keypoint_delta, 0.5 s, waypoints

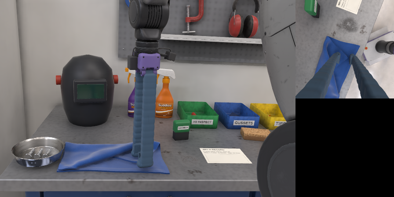R 4 397 759, 1 100 -1, 30 -1 -95, 42. Camera 435, 1 28 96, 100 -5 0

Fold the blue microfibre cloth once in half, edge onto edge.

R500506500500500501500500501
